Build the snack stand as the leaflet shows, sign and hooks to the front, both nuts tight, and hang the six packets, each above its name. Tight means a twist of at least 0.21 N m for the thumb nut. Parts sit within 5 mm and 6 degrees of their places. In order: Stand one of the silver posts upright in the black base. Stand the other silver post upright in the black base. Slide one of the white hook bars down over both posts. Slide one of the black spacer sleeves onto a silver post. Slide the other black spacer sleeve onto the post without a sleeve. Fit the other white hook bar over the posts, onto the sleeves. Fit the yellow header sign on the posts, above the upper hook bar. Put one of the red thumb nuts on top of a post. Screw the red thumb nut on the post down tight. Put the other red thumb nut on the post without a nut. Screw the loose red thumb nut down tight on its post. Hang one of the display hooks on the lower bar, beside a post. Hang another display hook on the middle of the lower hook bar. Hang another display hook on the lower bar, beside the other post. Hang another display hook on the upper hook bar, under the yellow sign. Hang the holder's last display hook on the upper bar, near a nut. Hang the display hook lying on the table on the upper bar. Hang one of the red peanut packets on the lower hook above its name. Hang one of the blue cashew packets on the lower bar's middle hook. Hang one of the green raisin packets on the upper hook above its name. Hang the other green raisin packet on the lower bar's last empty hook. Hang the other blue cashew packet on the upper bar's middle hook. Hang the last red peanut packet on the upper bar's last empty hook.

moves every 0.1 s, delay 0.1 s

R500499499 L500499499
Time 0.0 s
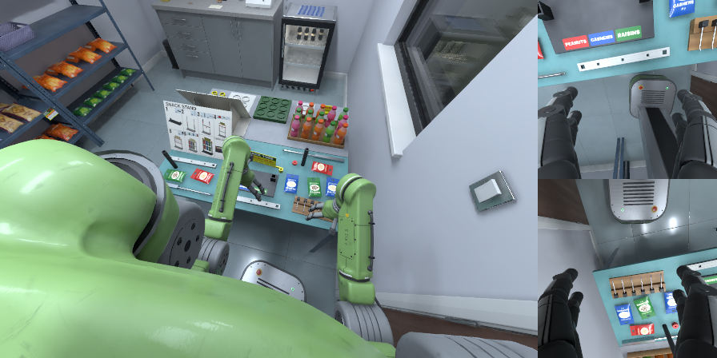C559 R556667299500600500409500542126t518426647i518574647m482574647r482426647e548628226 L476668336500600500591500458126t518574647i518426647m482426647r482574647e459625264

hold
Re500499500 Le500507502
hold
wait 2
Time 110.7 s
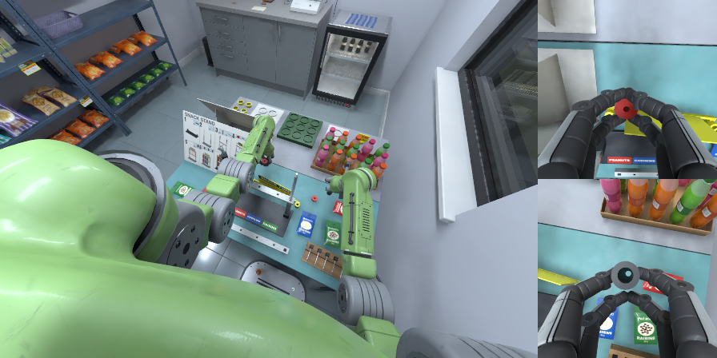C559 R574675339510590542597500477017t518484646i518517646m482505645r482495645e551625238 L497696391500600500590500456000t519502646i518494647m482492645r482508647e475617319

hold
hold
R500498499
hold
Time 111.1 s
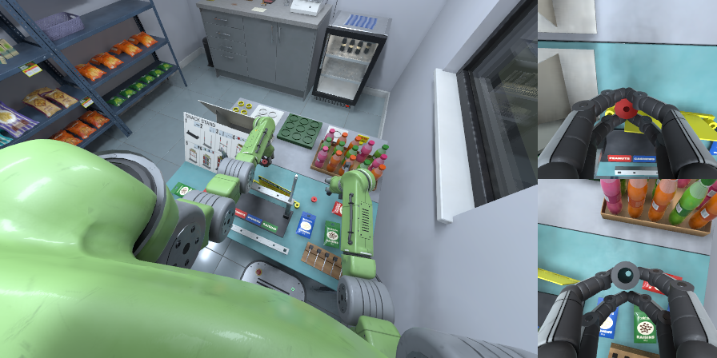C559 R574676339510590542597500477017t518484646i518517646m482505645r482495645e551624238 L497697391500600500590500456000t519502646i518494647m482492645r482508647e475615320

R500497498 L499497499
R500491499500501500500 L499488498
R500483500500502500500 L500478496
R499473501500502500500 L500467495
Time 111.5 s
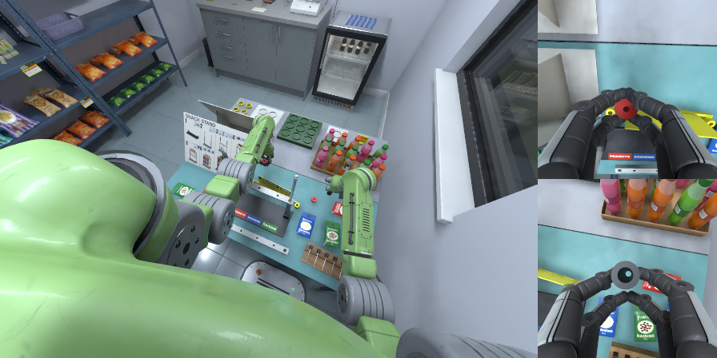C559 R574673339510590542597500476017t518484646i518517646m482505645r482495645e551623237 L496693391500600501590500456000t519502646i518494647m482492645r482508647e475615319

R498467502500503500500 L500459494
R499463503500503500500 L501457494
R499463503500503500500 L502459495
R500462503500503500500 L503462494499502499500
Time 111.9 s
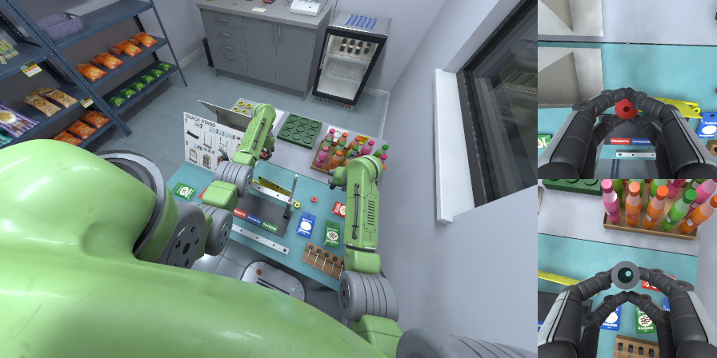C559 R573660341512590541596500472017t518484646i518517646m482505645r482495645e552619240 L497677389500600501590501456000t519501646i518494647m482492645r482508647e474614315

R501462503500504500500 L502466491499505499500
R501463502500504500500 L499473487499508500500
R500464500500503501500 L498480483499512500500
R499464500499503500500e501487514 L498485479499515500500
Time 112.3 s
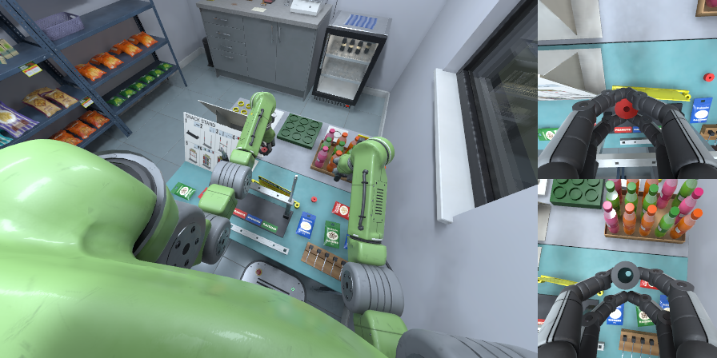C559 R573644342514590541594500467017t518484646i518517646m482505645r482495645e552613244 L497665386501600501586500449000t519501646i518494647m482493645r482508647e474610312

R498463502500503500500e501490518 L498487476499516500500e498506485
R498463503500503500500e501489519 L498488476499516501500
R499463502500503500500e501488519 L498489476499516501500
R498463503500504500500 L498490476499516500500
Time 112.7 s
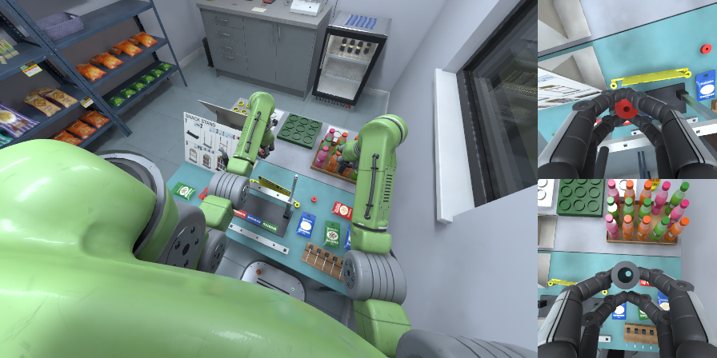C559 R573629343516590540593500463017t518484646i518517646m482505645r482495645e553609250 L495659377500600501572500431000t519501646i518494647m482493645r482508647e472612305

R497464503500504500500e500484518 L498494474499517500500
R497463502500503500500t500516493i500477491e500483519 L498497471499517500500e498503491
R499462502500503500500 L497498468499517500500
R499463501500503500500 L497500467500516500500
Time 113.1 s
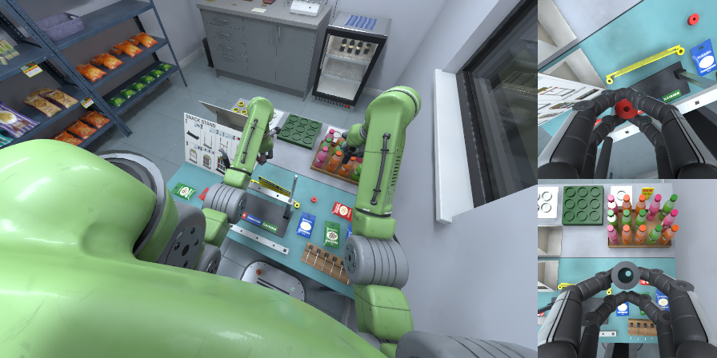C559 R572615345518590539591500458017t518484646i518517646m482505645r482495645e553603257 L494658366501600500553500415000t519501646i518494647m482493645r482508647e470615297

R499463500500503500500e501478516 L497500467500516500500
R500466501500503500500 L497499471499515500500
R500471502500503500500 L497499475499513500500
R499479502500502500500 L497501481499510500500
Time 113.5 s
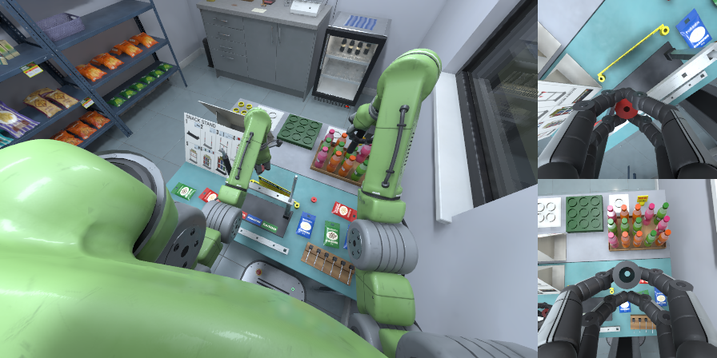C559 R572600346519590538589500454017t518484646i518517646m482505645r482495645e553593263 L492657354501600501533501406000t519501646i518494647m482493645r482508647e467618285

R499485501 L497501487499507501500
R500492499 L499500493
L500500497499501500500
L500500498
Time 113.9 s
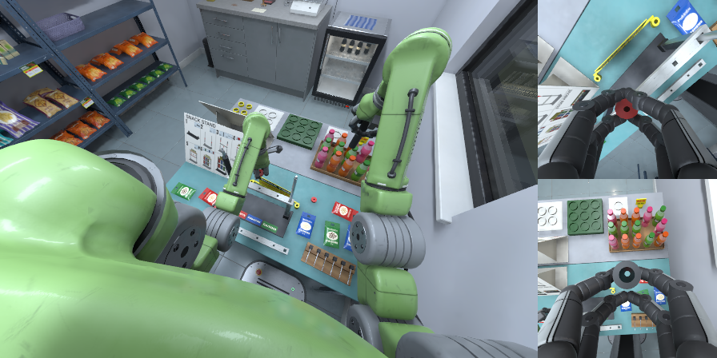C559 R572595347520590538588500453017t518484646i518517646m482505645r482495645e553588265 L492658349501600500525500403000t519501646i518494647m482493645r482508647e465618280

hold
B499500500
B492501500
B478501500
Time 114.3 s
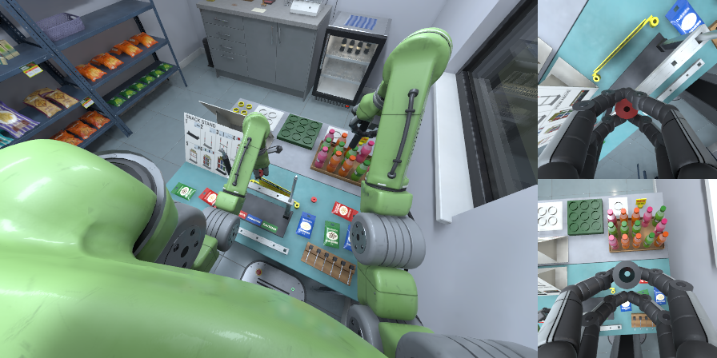C559 R572595347520590538588500453017t518484646i518517646m482505645r482495645e553588264 L491658349501600500525500403000t519501646i518494647m482493645r482508647e465618280

B463502499
B451503499
B443504499
B440503499
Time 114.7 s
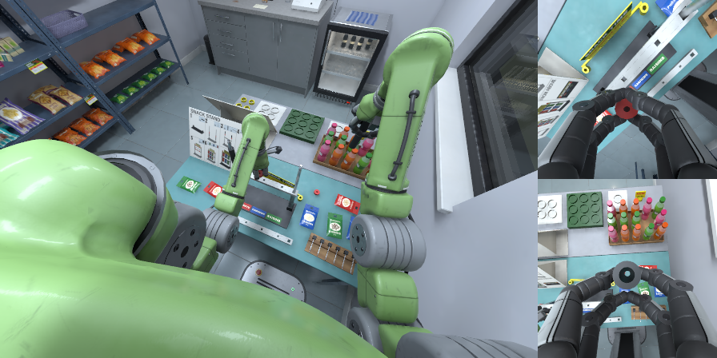C560 R571595345520590538588500453017t518484646i518517646m482505645r482495645e553588264 L490658347501600500525499403000t519501646i518494647m482493645r482508647e465618280

R499499499500501500500 B443503499
B451503499
B462502499
R504503507 B476501499
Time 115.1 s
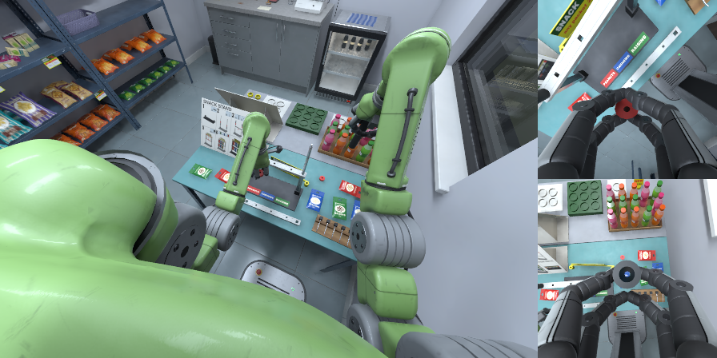C559 R572594348520590538588500452017t518484646i518517646m482505645r482495645e555588270 L492657351501600500525500403000t519501646i518494647m482493645r482508647e468618286

B491502500
B499510500
B500523500
B497536499
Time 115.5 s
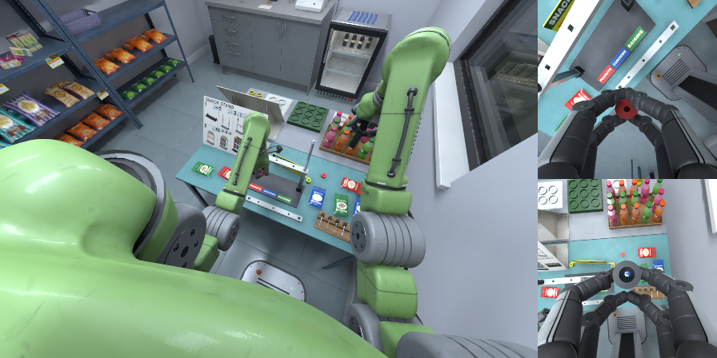C559 R572595348520590538588501452017t518484646i518517646m482505645r482495645e552588266 L491658350500600500525500403000t519501646i518494647m482493645r482508647e465618282

B496546499
B496550500
B496548500
B496541499
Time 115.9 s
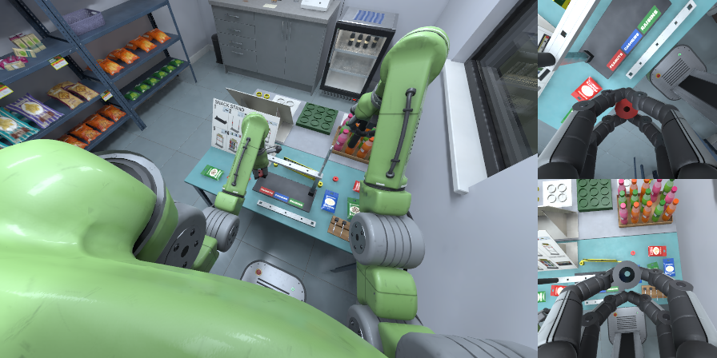C559 R571595347520590538588500452017t518484646i518517646m482505645r482495645e555588263 L491658349501600500525500403000t519501646i518494647m482493645r482508647e468618279

B497529499
B499514500
hold
hold
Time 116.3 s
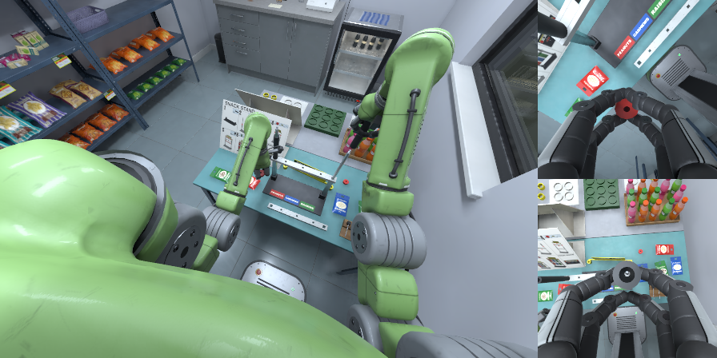C559 R574595346521590537588500452017t518484646i518517646m482505645r482495645e556588263 L494658349501600500525499403000t519501646i518494647m482493645r482508647e469618279

hold
hold
hold
hold
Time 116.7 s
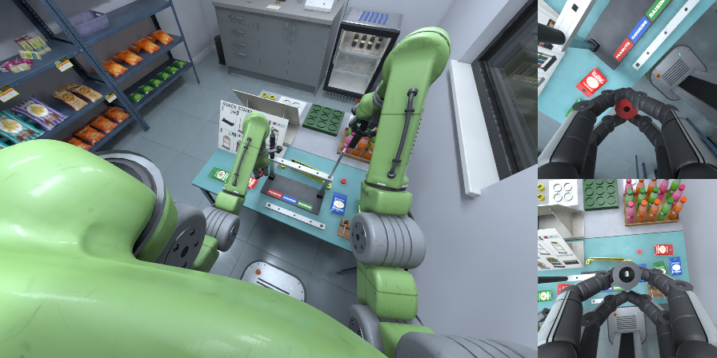C559 R571595347520590538588501452017t518484646i518517646m482505645r482495645e551588265 L491658349500600500525500403000t519501646i518494647m482493645r482508647e464618281

hold
hold
hold
hold
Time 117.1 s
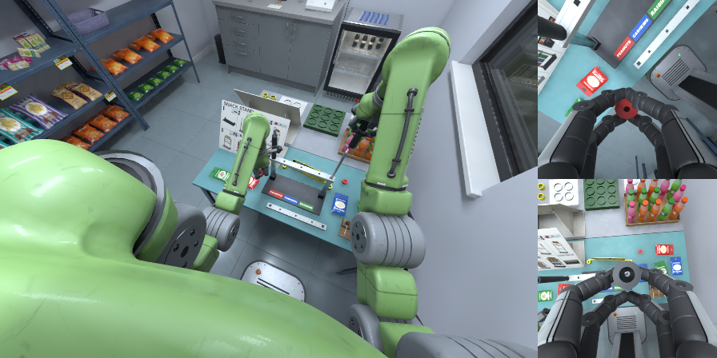C559 R572595347520590538588500452017t518484646i518517646m482505645r482495645e553588264 L492658349501600500525499403000t519501646i518494647m482493645r482508647e466618280

R500500498i500476490 L491498502500504500500
R498501500 L480498507500508500500e497497504
R497502501 L470498512500512500500
R497502501499500500500 L465499514500515500500
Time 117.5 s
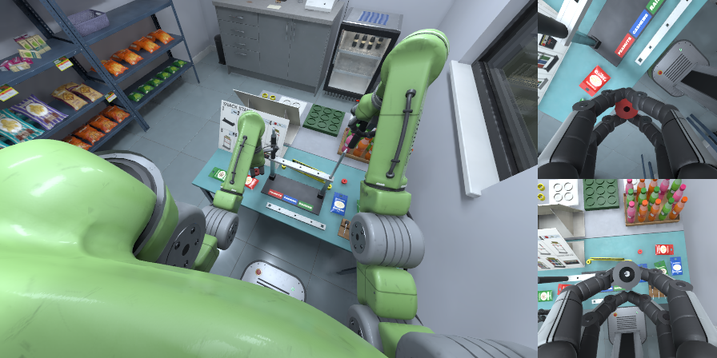C559 R572596347520590538588501452017t518484646i518517647m482505645r482495645e552588265 L486658352501600499518499402000t519501646i518494647m482493645r482508647e464618282

R499504500 L464498515501516500500
R500504500 L465496516501517500500
R501504500 L464495516500517501500
R500503500500500500500 L463495516500516501500
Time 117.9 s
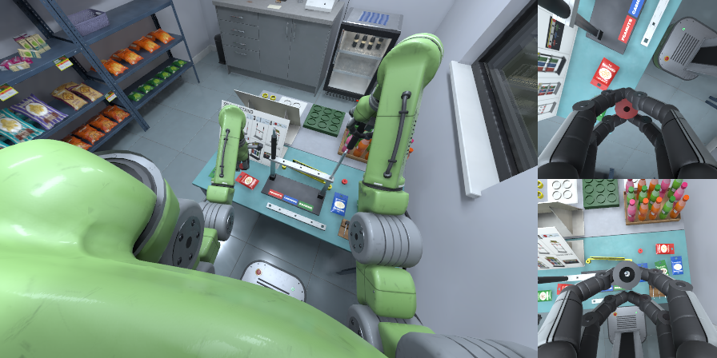C559 R571598348520591537588500452017t518484646i518517647m482505645r482495645e553589265 L471657359501600499494500400000t519501646i518494647m482493645r482508647e462619286

R499503500499500500500 L463495515501516501500
R499503500 L463496514501516501500
R499503500 L467496514501515501500
R500502499 L472496512501513501500
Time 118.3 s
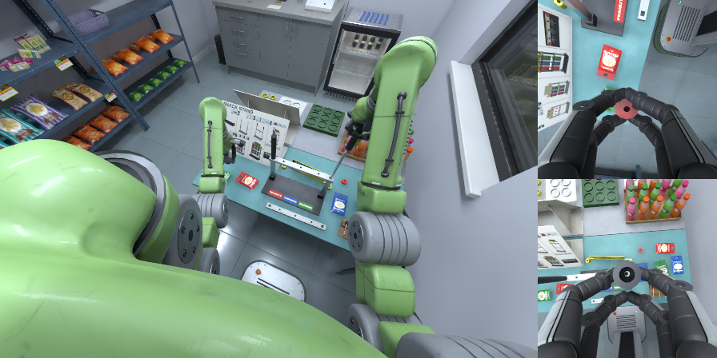C559 R571600349520591536588500452017t518484646i518517647m482505645r482495645e553589266 L456656367501600499471500404000t519501646i518494647m482493645r482508647e458618293

R501502499 L479496508501510501500
L486497504500507500500
L493498500
L498498499501501501500
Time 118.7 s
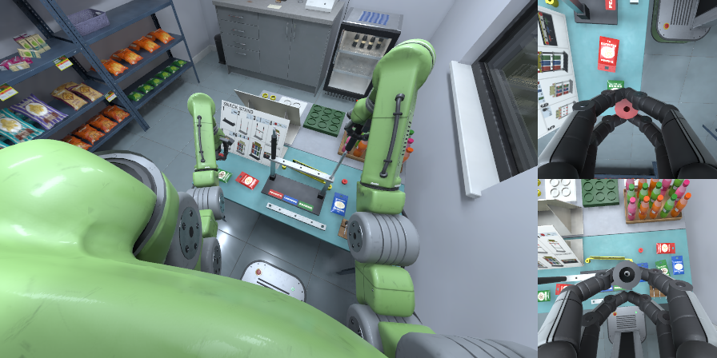C559 R571600349520591536588500452017t518484646i518517647m482505645r482495645e553590266 L448655371501600499458500409000t519501646i518494646m482493645r482508647e455618298

hold
hold
Le500479496
Le500479496
hold
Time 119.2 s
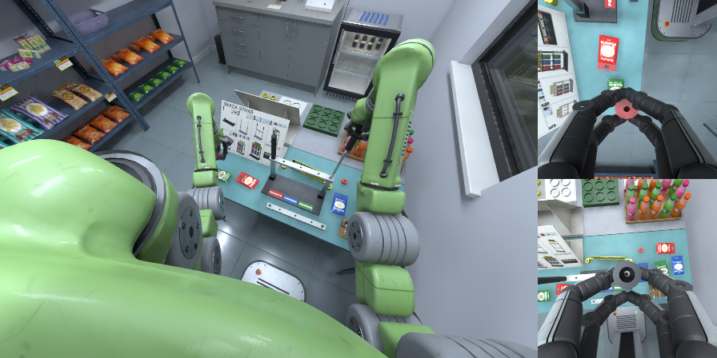C559 R571600349520591536588500452017t518484646i518517647m482505645r482495645e553590266 L447655371500600500458500409000t519501646i518494646m482493645r482508647e455618298

hold
R500500498
R499501498
R498502498499500500500
R499503498
R500504498i499476489
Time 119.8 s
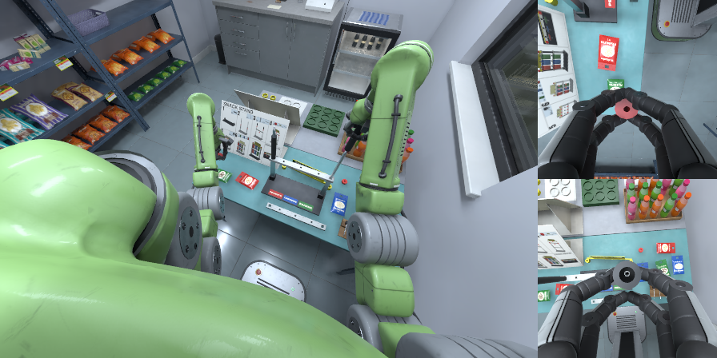C559 R571601349520591535588499452017t518484646i518517647m482505645r482495645e552590266 L447655371500600500458500409000t519501646i518494646m482493645r482508647e455618298

R500505498
R500505498
R501505498
R501505498
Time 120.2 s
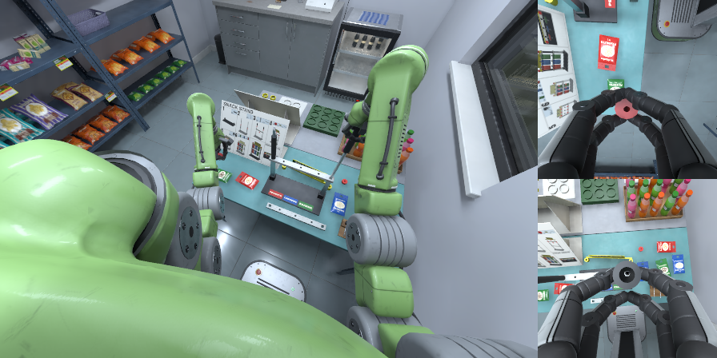C559 R570603349520592535588499452017t518484646i518517647m482505645r482495645e552591265 L447655371500600500458500409000t519501646i518494646m482493645r482508647e455618298

R501505499
R501505499
R501505499
R500504498
